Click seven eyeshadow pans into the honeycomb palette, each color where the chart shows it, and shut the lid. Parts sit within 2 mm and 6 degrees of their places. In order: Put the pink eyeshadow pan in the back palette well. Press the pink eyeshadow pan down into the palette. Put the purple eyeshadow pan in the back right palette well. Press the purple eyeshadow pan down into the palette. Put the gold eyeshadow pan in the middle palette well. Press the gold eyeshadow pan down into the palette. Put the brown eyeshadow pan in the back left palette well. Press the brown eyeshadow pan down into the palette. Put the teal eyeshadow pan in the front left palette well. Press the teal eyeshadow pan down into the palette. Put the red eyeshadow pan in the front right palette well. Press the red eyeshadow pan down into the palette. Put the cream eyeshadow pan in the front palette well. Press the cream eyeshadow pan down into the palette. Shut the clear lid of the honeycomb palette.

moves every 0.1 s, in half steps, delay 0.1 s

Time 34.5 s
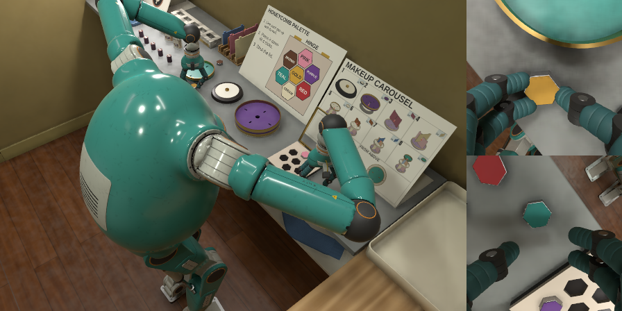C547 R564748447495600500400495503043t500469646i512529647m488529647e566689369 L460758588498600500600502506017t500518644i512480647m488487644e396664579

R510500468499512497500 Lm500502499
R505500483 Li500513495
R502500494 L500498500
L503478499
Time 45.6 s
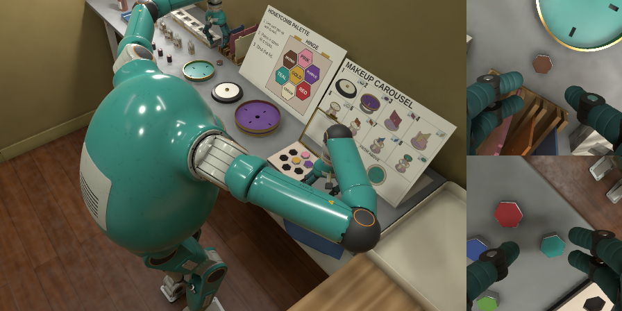C547 R566748440497600500401497511043t500469646i512529647m488529647e564686365 L484734632503600499408503539036t500527646i512474647m488474646e423678586

hold
L504514501
L508530502499500502500
L508544502
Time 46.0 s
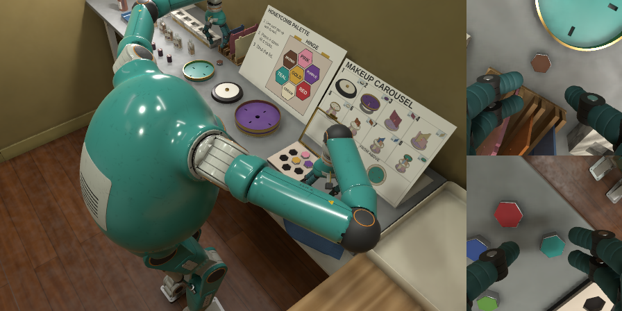C547 R566748440497600500401497511043t500469646i512529647m488529647e564685365 L484735632503600500408503539036t500527646i512474647m488474646e424678586

L506552502502498501500
L502556501
L503558499
L502554501
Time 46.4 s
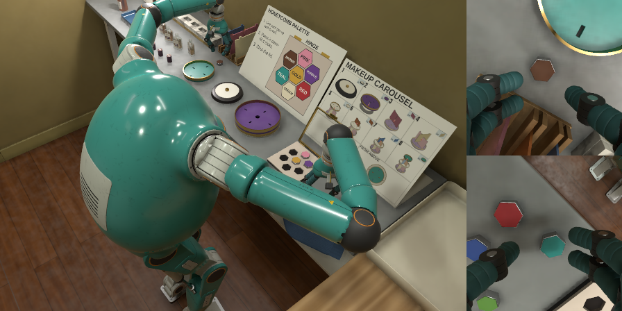C547 R566748440497600500401497511043t500469646i512529647m488529647e564686365 L485746632502600500408502538036t500527646i512474647m488474646e426683586

L500550500
L500538500
L500524500
L501512498
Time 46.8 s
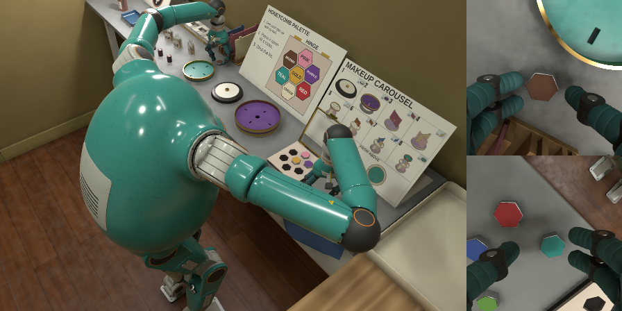C547 R566748440497600500401497511043t500469646i512529647m488529647e564686365 L485757632502600500408502538036t500527646i512474647m488474646e427688585

hold
hold
Lt500496500i500505500m500503501
Lt500495500m500504501
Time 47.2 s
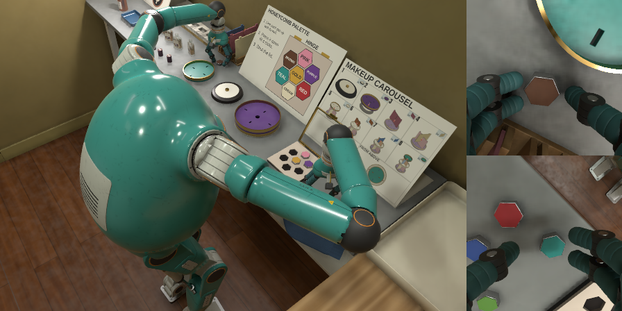C547 R566748440497600500401497511043t500469646i512529647m488529647e564686365 L485758632502600501408502538036t500527646i512474647m488474646e427688585

Lt500495500i500506500m500505500
Lt500495500i500506500m500506500
Lt500497500i500502500m500502500
Lt500489496i500508497m500508497
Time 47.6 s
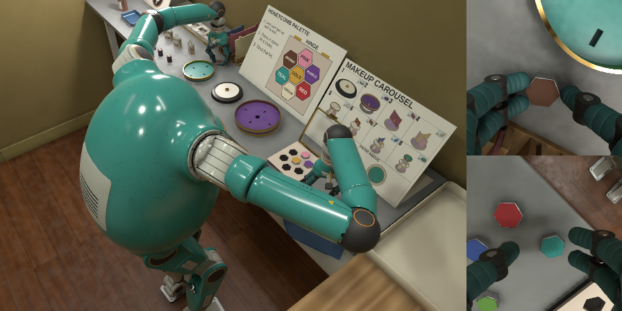C547 R566748440497600500401497511043t500469646i512529647m488529647e564686365 L485758632502600501408501538026t500523646i512480647m488480647e427688585

Lt500478491i500516494m500515494
Lt500475489i500520492m500518493
Lt500478490i500518493m500516494
Lt500479491m500517494
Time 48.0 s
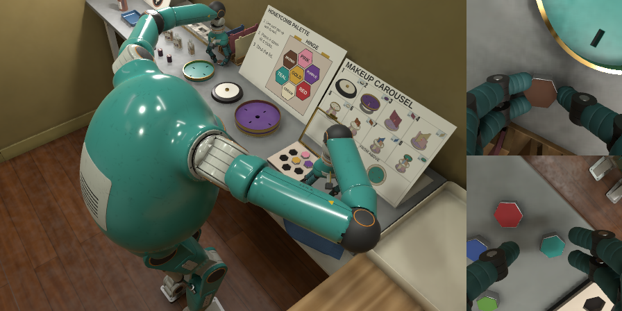C547 R566748440497600500401497511043t500469646i512529647m488529647e564686365 L485758632502600500408502538019t500519644i512483646m488482646e427688585

L498498499t500480491i500515494
L491478501t500481492m500516494
L480452502500502500500t500482492
L470422497500506500500t500482493i500515495
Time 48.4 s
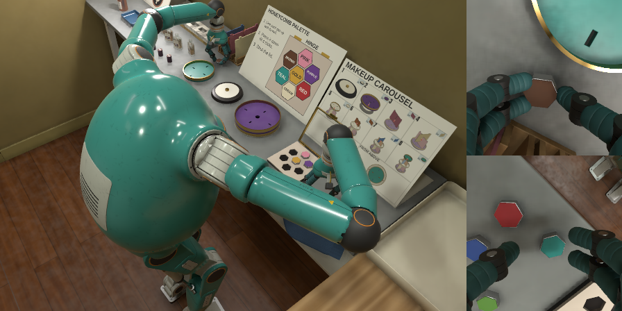C547 R566748440497600500401497511043t500469646i512529647m488529647e564686365 L483753632502600500408502539020t500519644i512482646m488482646e424686585

L470406482500514500500
L495424450500530500500
L526458418499544502500m500515495
L544488401497550501500i500515494m500514495
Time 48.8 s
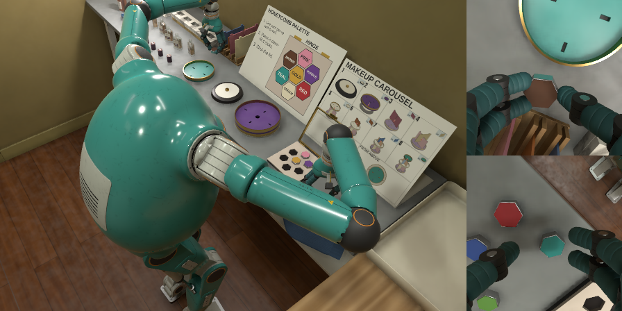C547 R566748440497600500401497511043t500469646i512529647m488529647e564686365 L482738622502600501418501557021t500520645i512481646m488482646e416677585

L553500399497552501500
L555506400499552502500t500483493m500513495
L555506400499552502500i500514495
L555504400498552499500
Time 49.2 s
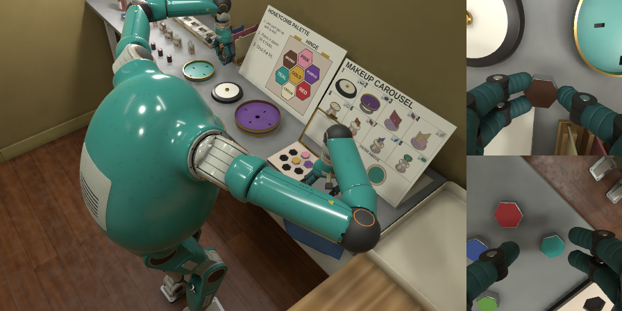C547 R566748440497600500401497511043t500469646i512529647m488529647e564686365 L492738603501600501442500581021t500520645i512481646m488482646e418678585

L555504400498552499500e544512501
L554506402499552502500
L555504400499552502500
L553508399497552501500
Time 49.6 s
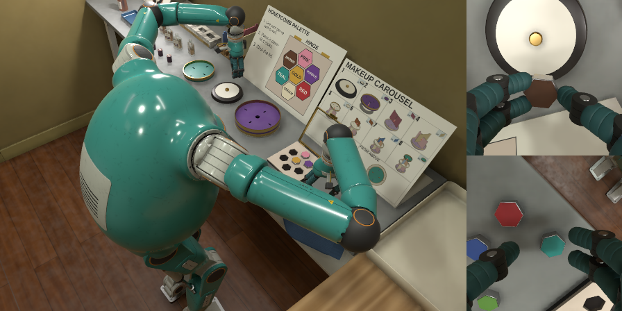C547 R566748440497600500401497511043t500469646i512529647m488529647e564685365 L504739581500600500478500598021t500520645i512481646m488482646e428681586

L555504400498552499500
L555506400498550499500
L555506400498550499500
L555504400498552499500
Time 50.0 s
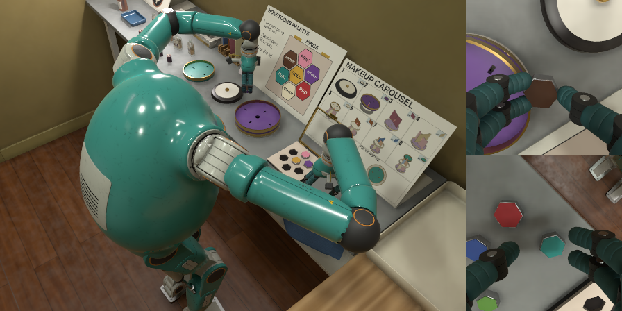C547 R566748440497600500401497511043t500469646i512529647m488529647e564685365 L516741559499600499516501599021t500520645i512481646m488482646e443686584

L555504400500552500500
L554504402500552500500
L555506400498552499500
L554506402498552499500
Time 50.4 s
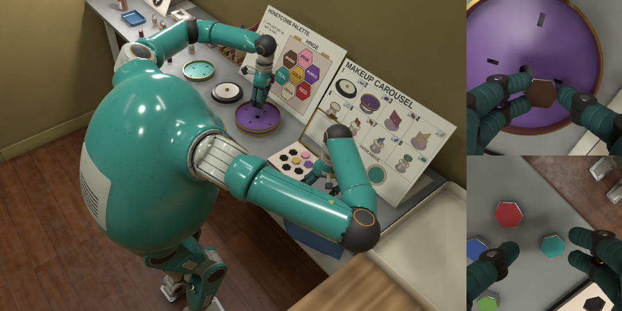C547 R566748440497600500401497511043t500469646i512529647m488529647e564685365 L529742535499600499558501582021t500520645i512481646m488482646e467691574

L552506401498552499500
L555504400498552499500
L555504400498550499500
L555506400499550497500
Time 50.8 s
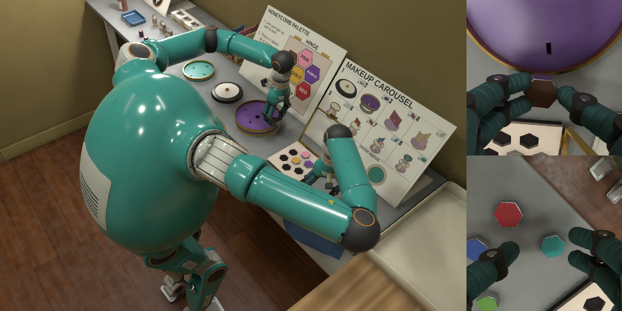C547 R566748440497600500401497511043t500469646i512529647m488529647e564685365 L540743515498600499582502557021t500520645i512481646m488482646e480692564

L554508404499550497500
L547518412498546499500
L538526428500538500500
L523534459501522498500
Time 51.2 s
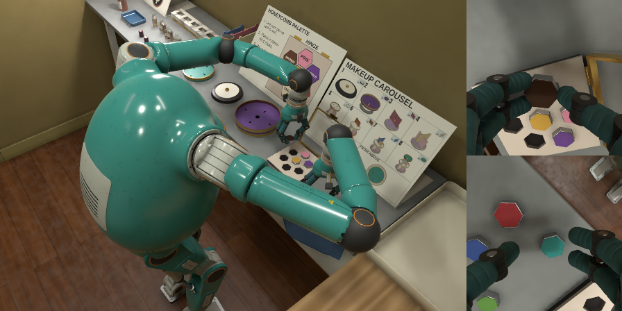C547 R566748440497600500401497511043t500469646i512529647m488529647e564685365 L551747494497600499597503522021t500520645i512481646m488482646e497692544

L509534486
L500524500
L500508500498500499500
hold
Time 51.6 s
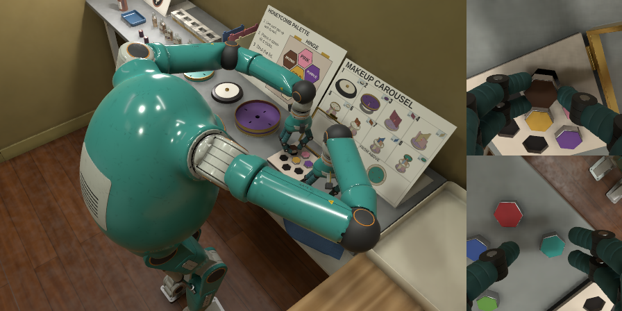C547 R566748441497600500401497511043t500469646i512529647m488529647e564685365 L552752492498600499598502519021t500520645i512481646m488482646e498694542

hold
L501502503502504501500
L501508503501508503500
L501510503501506503500
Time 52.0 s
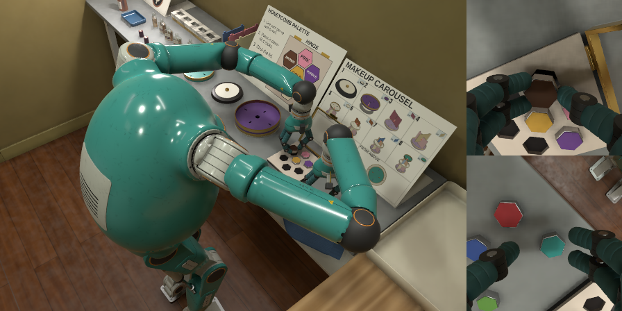C547 R566748440497600500401497511043t500469646i512529647m488529647e564685365 L553753492497600500599503516021t500520645i512481646m488482646e498694541

L500510500
L500508500
L500506500
hold
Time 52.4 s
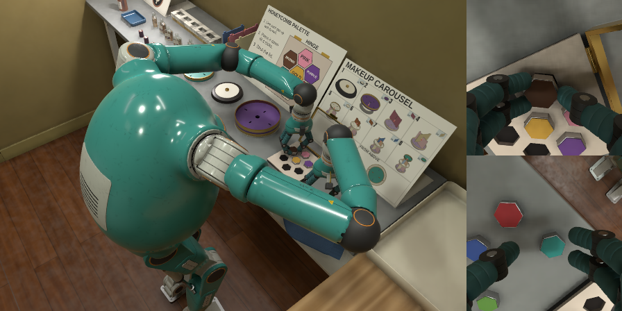C547 R566748440497600500401497511043t500469646i512529647m488529647e564685365 L553754492497600500599503515021t500520645i512481646m488482646e498695541

L500502500
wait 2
Lt500491497i500508498m500507498
Lt500499500i500501500m500501500
Lt500502500i500499500m500499500
Lt500503500i500498500m500498500
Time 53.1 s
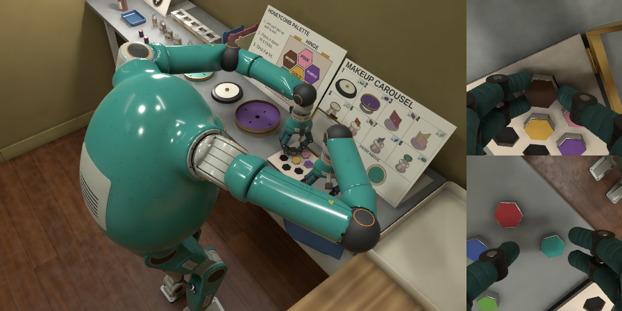C547 R566748440497600500401497511043t500469646i512529647m488529647e564685365 L553754492497600500599503515023t500520645i512480647m488481646e498695541

Lt500504500i500497500m500497500
Lt500506500i500494499m500495499
Lt500507501m500495500
L500500500t500507501
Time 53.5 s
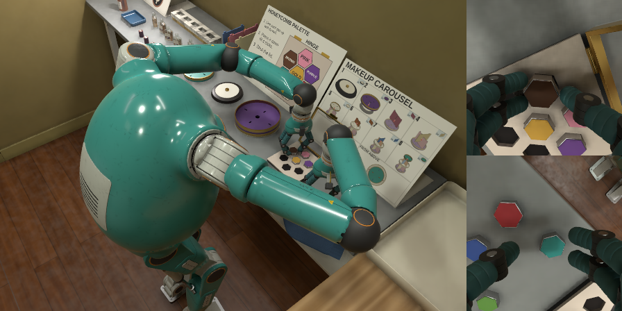C547 R566748440497600500401497511043t500469646i512529647m488529647e564685365 L553755492497600500599503515031t500524645i512476646m488477646e498695541

Lt500506501i500499500
Lt500505501
L500498500t500504501
L500490500
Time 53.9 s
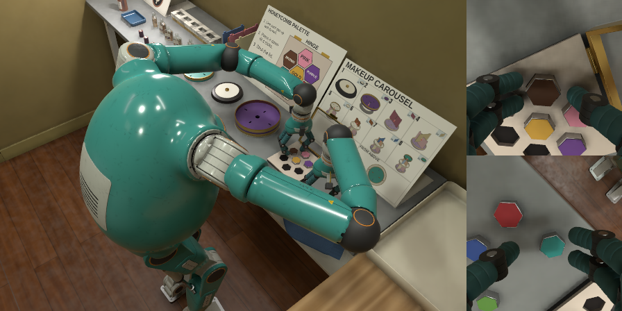C547 R566748440497600500401497511043t500469646i512529647m488529647e564685365 L552754492497600500599503515039t500530646i512474646m488474646e498695541

L496480499499500502500t500501500
L488474498499500504500t500497499
L480478498499500508500
L472490495498500512500t500497500
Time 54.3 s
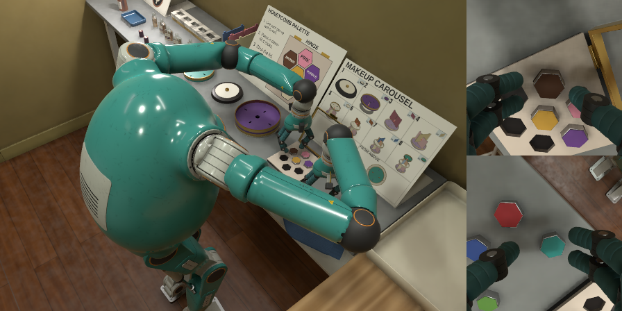C547 R566748440497600500401497511043t500469646i512529647m488529647e564685365 L551750492495600500599505515039t500530645i512474646m488474646e498693542

L474502496498500512500
L484510497
L494512498
L498514499
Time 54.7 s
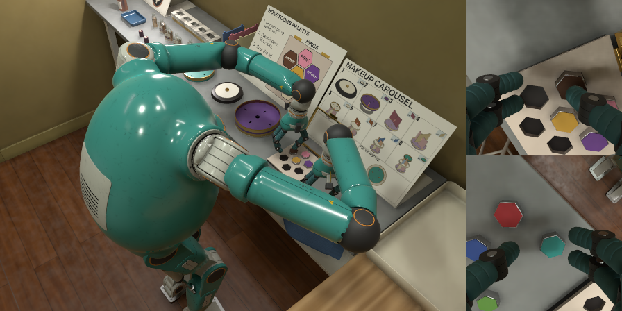C547 R566748440497600500401497511043t500469646i512529647m488529647e564685365 L546751491489599499598511515036t500528646i512474646m488474646e498694542

L500512500
hold
hold
R496510513
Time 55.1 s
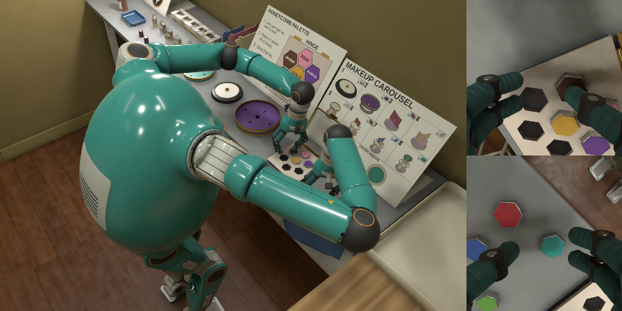C547 R566748440497600500401497511043t500469646i512529647m488529647e564685365 L546752491489599499598511515035t500527645i512474646m488474646e497694542

R491520522503500499500
R491534522
R493544515501498498500 Lt500502500
R498538508
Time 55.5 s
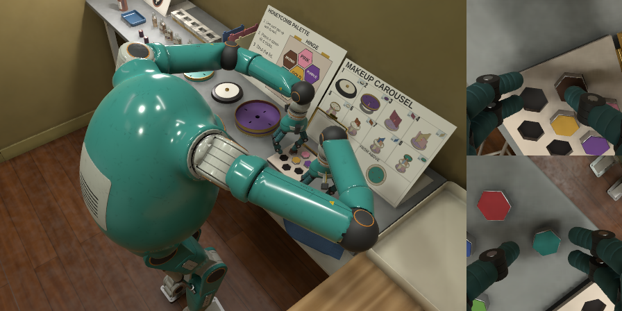C547 R564755445498600501401498510043t500469646i512529647m488529647e565692368 L546752491489599499598511515035t500527645i512474646m488474646e497694542

R499526502 Lt500502501
R500512500
hold
Lt500502501
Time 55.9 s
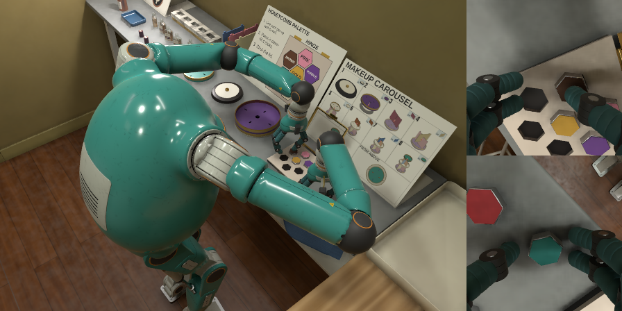C547 R564758445498600502401498510042t500470646i512529647m488529647e565694369 L546752491489599499598511515036t500527645i512474646m488474646e497694542

hold
Rt500505500i500496500m500496500 L497502501499502502500t500506501i500497500m500497500
R501504498t500512500i500488500m500488500 L489488509499506502500
Rt500508498i500494499m500494499 L478470522499510502500t500506501
Rt500519494i500487496m500486496 L459454544498520499500t500501500
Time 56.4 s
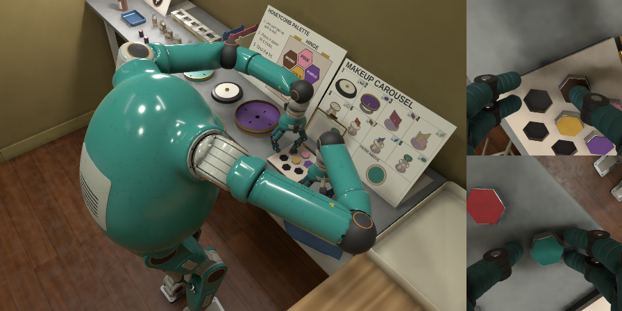C547 R564758445499600502401499510031t500475646i512523647m488523647e565694369 L544750493489599499599511512043t500532646i512472646m488472646e497694543

R496504499t500528488i500479492m500479492 L440448563497528497500t500498499
Rt500527487i500479492m500478491 L428448574497532497500
Rt500522490i500484494m500479492 L425448577497534497500
Rt500515494i500490497m500483494 L425448577496536499500e424446581
